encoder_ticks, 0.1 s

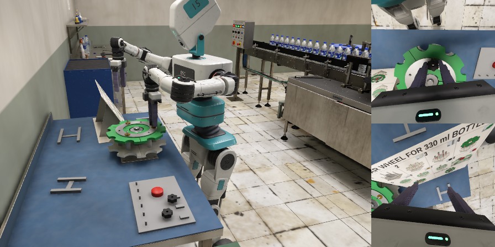R joints 110 78 -85 114 -76 111 79, 360 -380 257, 0 0 -100, -64 -77 0, 98. L joints 95 20 -86 115 97 -94 -90, 338 30 166, 0 0 -100, 10 99 0, 36. Torso joints 401. Base. Camera 897 1263 699, -48 -79 -37, -86 52 1
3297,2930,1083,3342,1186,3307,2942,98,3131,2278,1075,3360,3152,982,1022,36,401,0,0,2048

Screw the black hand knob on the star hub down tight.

3298,2930,1084,3342,1186,3307,2942,98,3113,2274,1092,3360,3141,966,696,27,401,0,0,2048
